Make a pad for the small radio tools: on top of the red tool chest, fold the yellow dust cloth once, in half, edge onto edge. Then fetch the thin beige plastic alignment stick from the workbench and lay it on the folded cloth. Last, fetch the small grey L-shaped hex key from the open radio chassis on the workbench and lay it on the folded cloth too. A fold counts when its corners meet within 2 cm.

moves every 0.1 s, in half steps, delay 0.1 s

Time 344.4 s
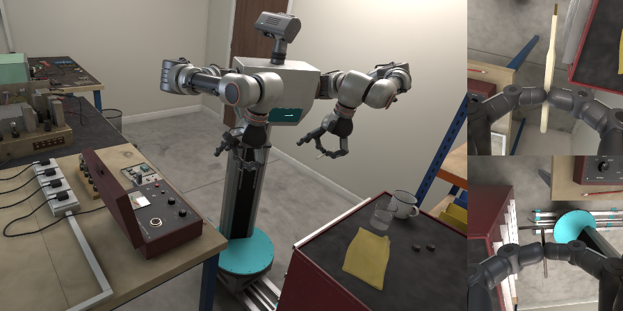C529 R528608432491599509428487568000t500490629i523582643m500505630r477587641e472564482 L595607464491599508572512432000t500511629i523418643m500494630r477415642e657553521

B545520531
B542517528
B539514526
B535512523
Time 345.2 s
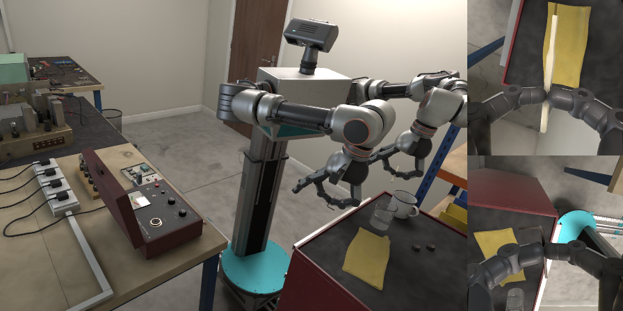C529 R580608401490599507418488556000t500490629i523582643m500505630r477587641e516564441 L640607444490599507582512445000t500511629i523418643m500494630r477415642e692553509

B513504508
B508503505
hold
hold
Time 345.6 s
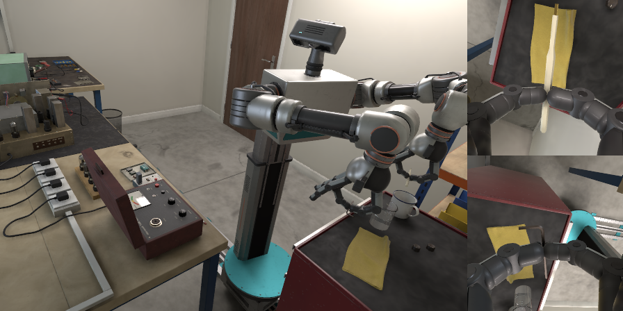C529 R588608396490599507417488554000t500490629i523582643m500505630r477587641e524564435 L648607440490599507584512447000t500511629i523418643m500494630r477415642e698553507

hold
hold
hold
hold
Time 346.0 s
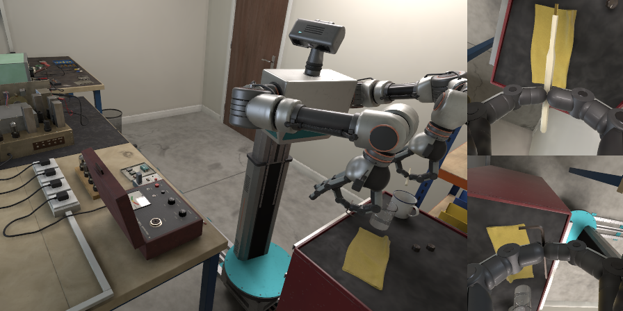C529 R587607397490599506417488554000t500490629i523582643m500505630r477587641e524564435 L647607441490599506584512447000t500511629i523418643m500494630r477415642e698553508

hold
hold
hold
L497516500
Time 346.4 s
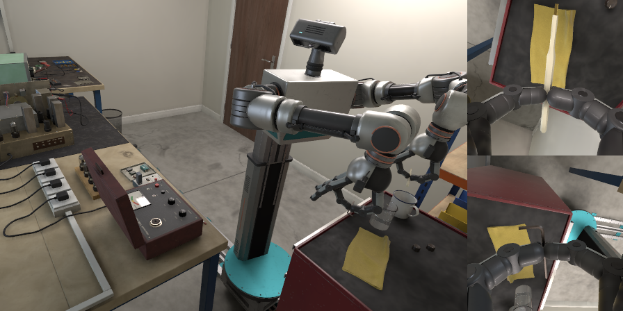C529 R588607397490599507417488554000t500490629i523582643m500505630r477587641e524564435 L648607441490599506584512447000t500511629i523418643m500494630r477415642e698553507

L494538498
L490562497500502500500
L486582499
L481594498500504500500
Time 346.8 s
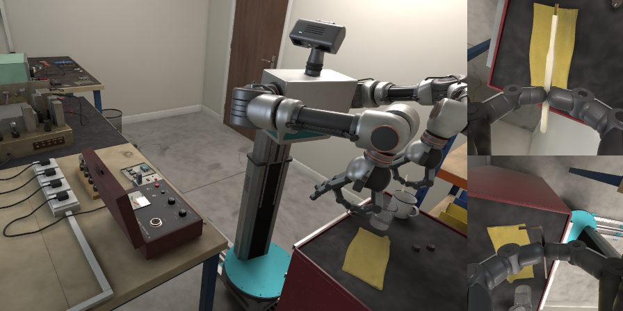C529 R588607397490599507417488554000t500490629i523582643m500505630r477587641e524564435 L646618441490599507583512446000t500511629i523418643m500494630r477415642e699559505

L481598498
L481600498
L484600497499502502500
L488596498500504500500
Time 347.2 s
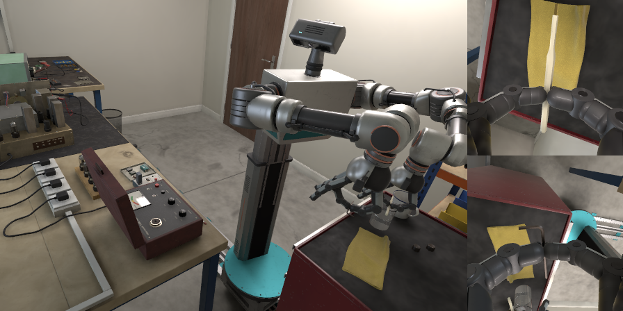C529 R588607397490599507417488554000t500490629i523582643m500505630r477587641e524564435 L642637440490599507582512445000t500511629i523418643m500494630r477415642e698568502

L491588498
L494584501
L497580500
L500576500
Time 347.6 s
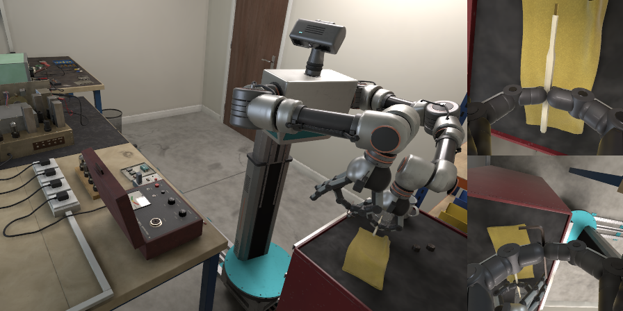C529 R588607397490599507417488554000t500490629i523582643m500505630r477587641e524564435 L640659440490599508581512443000t500511629i523418643m500494630r477415642e695582498

L500572500
L499554502
L500534500
L501524498
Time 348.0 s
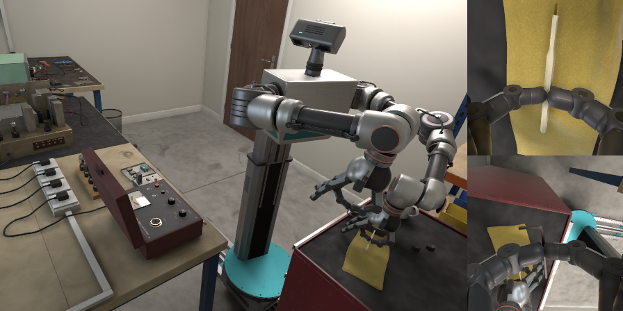C529 R588607397490599507417488554000t500490629i523582643m500505630r477587641e524564435 L640672440490599508581512443000t500511629i523418643m500494630r477415642e694588497

L500518500
L500510500
hold
hold
